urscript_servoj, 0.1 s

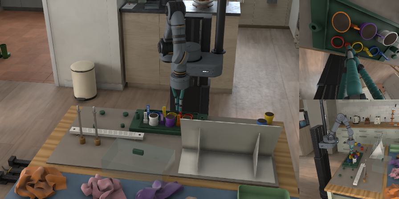R joints 42 -64 23 138 -5 22 -45, 412 -13 93, 0 0 -100, 87 -49 0, 6. Torso joints 830. Base. Camera 2207 186 1141, -86 -17 -48, -19 98 -2
servoj([0.7414, -1.1143, 0.4060, 2.4016, -0.0910, 0.3897, -0.7857])
rq_move(244)
set_torso([0.830])
set_base([0.000, 0.000, 0.0000])

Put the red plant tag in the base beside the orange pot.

servoj([0.7442, -1.1180, 0.4236, 2.4054, -0.0839, 0.3634, -0.7789])
rq_move(243)
set_base([0.000, 0.000, -0.0002])
